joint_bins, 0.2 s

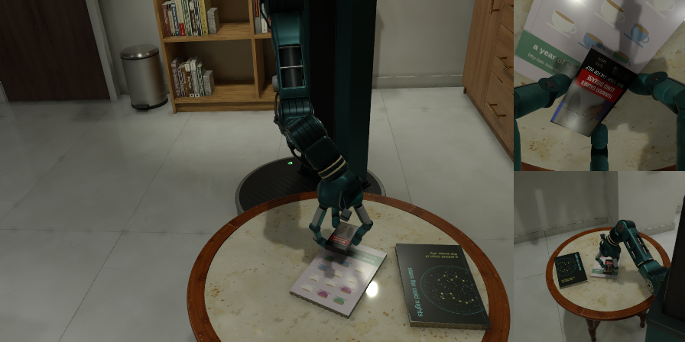R joints -54 38 77 33 -90 131, 342 461 515, -1 -1 -100, 36 -93 0, 62, tips 0 -39 152, 34 20 152, -34 19 152. Torso joints 283. Camera 938 1011 1171, -50 -70 -52, -79 61 -7

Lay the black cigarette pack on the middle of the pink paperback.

131 146 88 127 148 119 81 128 128 128 128 128 129 128 128 128 128
